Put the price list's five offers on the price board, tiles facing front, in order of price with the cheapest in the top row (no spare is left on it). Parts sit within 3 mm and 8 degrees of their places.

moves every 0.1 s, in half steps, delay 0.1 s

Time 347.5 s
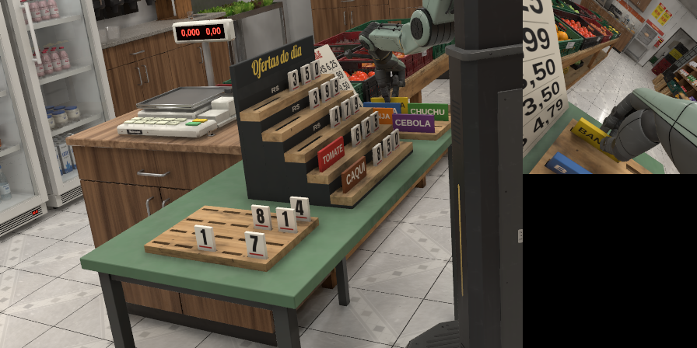C518 R591631807501600503555497584003t520544649i531565651m508566649r487549571e604561697

R500484500
R500478498i497490496r500501497
R500474496498498500500
R499468490498496502500
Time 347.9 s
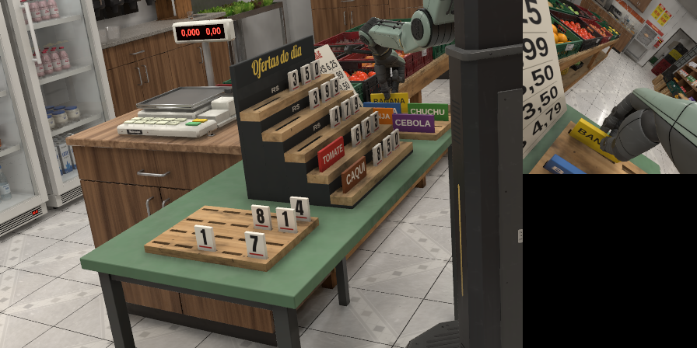C518 R591626807501600502554497584003t519544649i531565651m508567649r487550568e604561696

R498462484500494500500r500502499
R495456472500492500500
R490452463498490500500
R489454451498490500500
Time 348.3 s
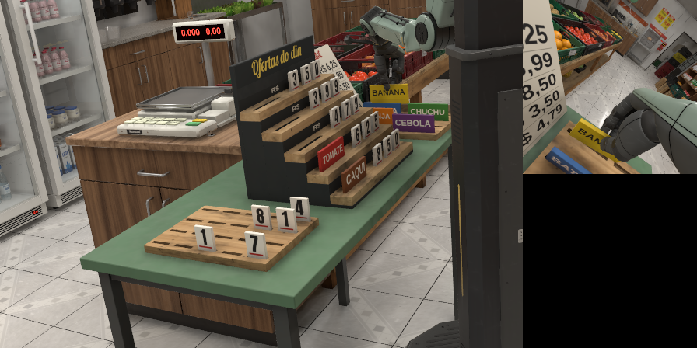C518 R590617801500600502549498587003t519544649i530565651m508567649r487552567e606564690

R486454443498488500500
R483454433498486500500
R483454427498484500500
R482458425498484500500
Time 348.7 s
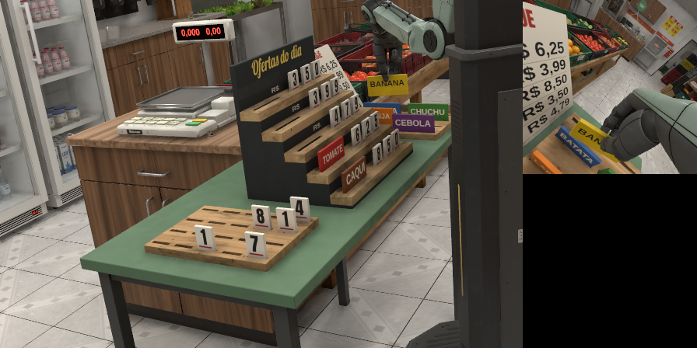C518 R587606787500600502540498592003t519544649i530565651m508567649r487552567e609568678

R480462424498484500500
R478462424498484500500
R478460422496482500500
R478462422496482500500
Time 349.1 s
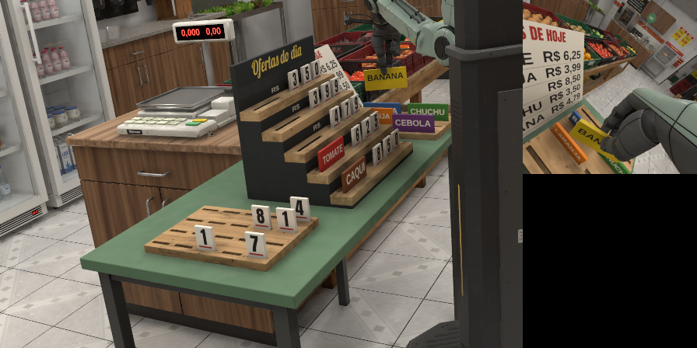C518 R582597770500600502528498596003t519544649i530565651m508567649r487552567e612570666

R478464422496482500500
R474466422498482500500
R470468425498482500500
R466472425496480500500
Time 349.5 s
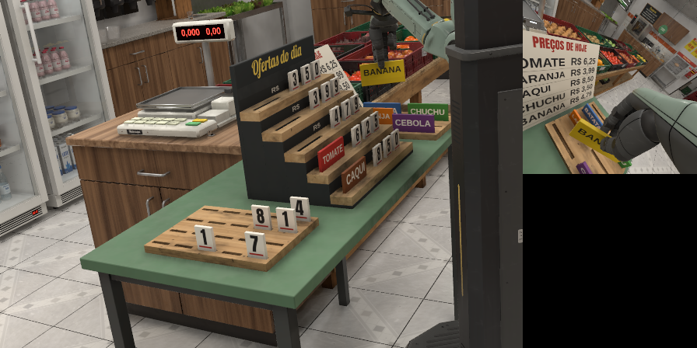C518 R577590753500600501515499599003t519544649i530565651m508567649r487552567e617571656

R464474425496480500500
R462476425496480500500
R462480425496480500500
R460484424496480500500
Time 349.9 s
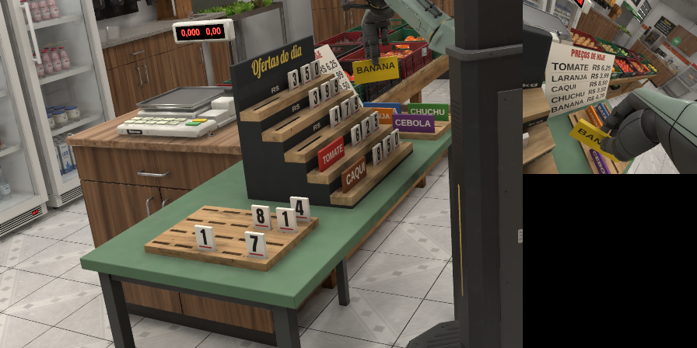C518 R569584736500600500500500600003t519544649i530565651m508567649r487552567e621571650

R458486424496480500500
R456490426496478498500
R452492426498476500500
R452496426498476500500
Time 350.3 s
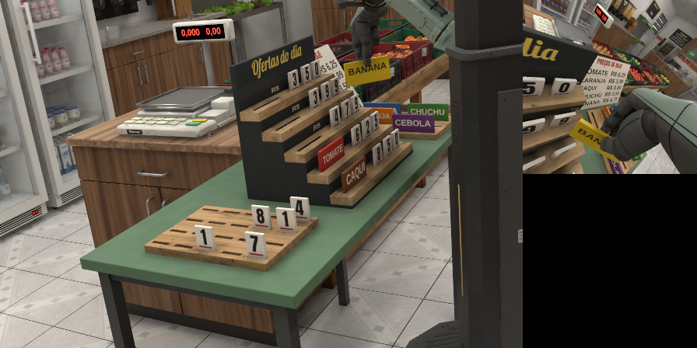C518 R559582720501600500484501599003t519544649i530565651m508567649r487552567e626570648

R454498426496476500500
R456498422496476500500
R456500420498474500500
R454504422498472502500
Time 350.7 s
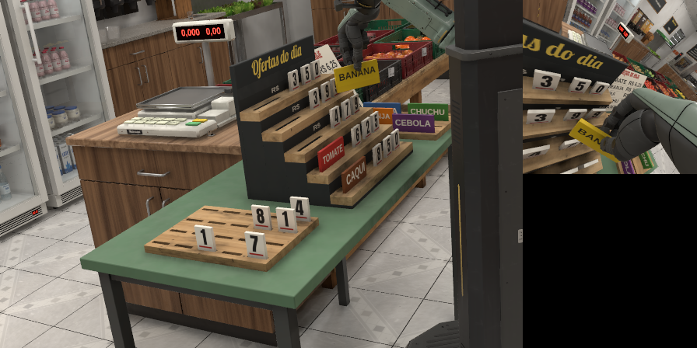C518 R550581703502600500466501594003t519544649i530565651m508567649r487552567e630570650

R454506422496472502500
R454510422496472502500
R452514424498470502500
R452518426498470502500
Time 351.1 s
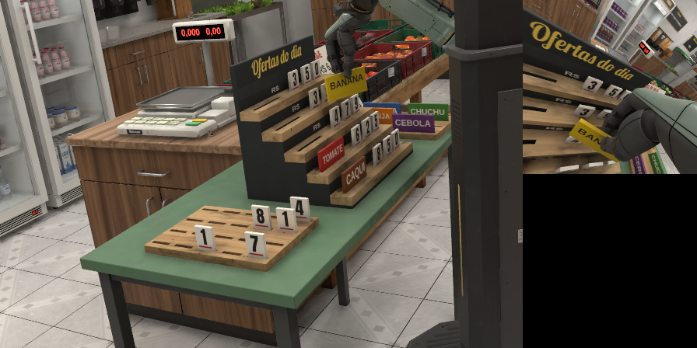C518 R540583686501600500446501584003t519544649i530565651m508567649r487552567e632570653

R450518427498472502500
R447520429498474502500
R445522433498474502500
R447524437500476502500
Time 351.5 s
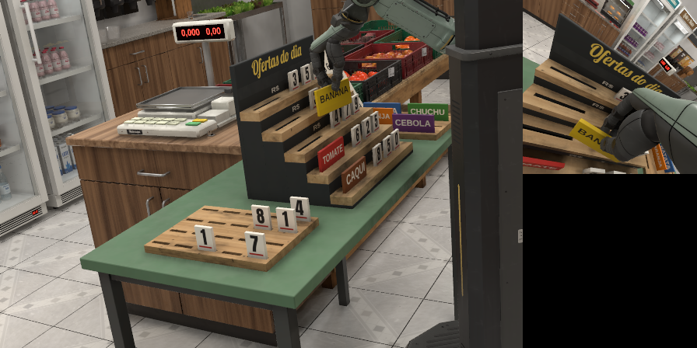C518 R529587671500600500431500572003t519544649i530565651m508567649r487552567e628570655

R450526443500478502500
R455526450498480502500
R460526458498482504500t502515495i498489496
R464524465498484504500
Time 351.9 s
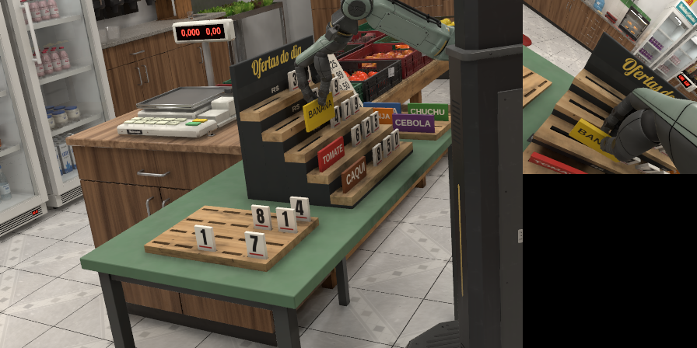C518 R519593660499600500421499561003t519544649i531565650m508567649r487552567e624571655

R471524475500486502500
R478522482500488502500
R485518487498490502500
R493512493498492500500
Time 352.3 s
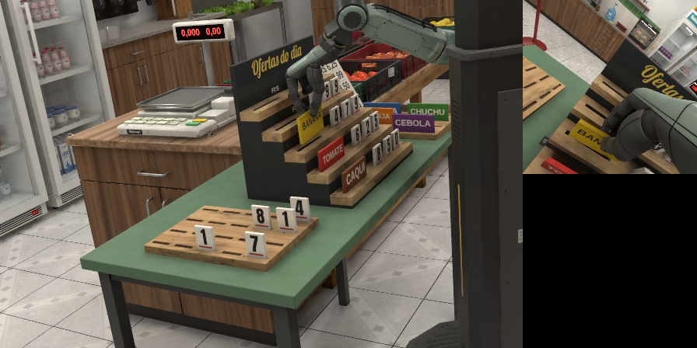C518 R514597656498600500415499553003t519544649i531564650m508567649r487552567e623571655

R498510498500494500500
hold
hold
hold
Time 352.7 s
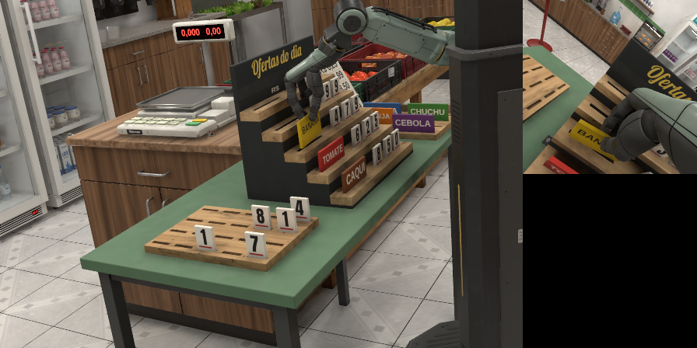C518 R514599655499600500414499551003t519544649i531564650m508567649r487552567e623571655

R500500498500502502500
R500502498500506502500
R498504498498508502500
R498504500498510504500
R498502500498510504500
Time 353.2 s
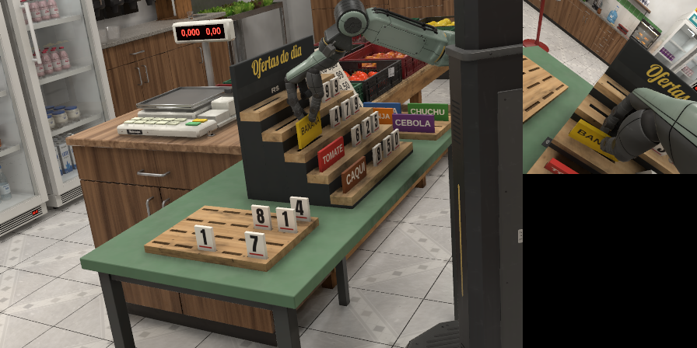C518 R514599655497600500416497555003t519544649i531564650m508567649r487552567e623571655

R500502500
R500502500500502500500
hold
hold
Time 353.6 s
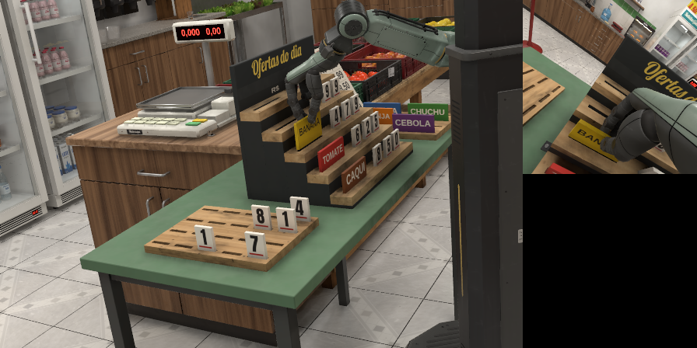C518 R513600655495600499419497558003t519544649i531564650m508567649r487552567e623571656

R500500502
R500500502500502500500
R500500502
hold
hold
